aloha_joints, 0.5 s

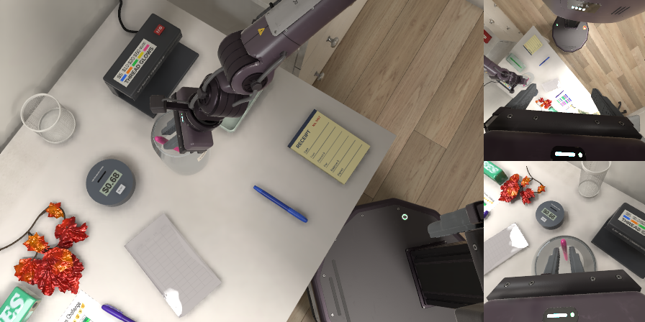R joints 35 62 -73 78 -17 -19 -91, 543 -406 872, 55 -2 -83, -4 -100 0, 19. L joints 164 6 -108 105 -53 68 -159, 303 -61 1414, 0 0 -100, 0 100 0, 110. Torso joints 910. Camera 459 -120 1774, -5 -23 -97, -98 21 0
[2.863, 0.109, -1.877, 1.826, -0.920, 1.192, -2.773, 1.00, 0.609, 1.074, -1.277, 1.369, -0.293, -0.328, -1.596, 0.17, 0.910]

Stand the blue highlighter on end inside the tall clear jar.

[2.864, 0.111, -1.874, 1.828, -0.920, 1.192, -2.771, 1.00, 0.607, 1.110, -1.270, 1.419, -0.303, -0.340, -1.582, 0.17, 0.910]
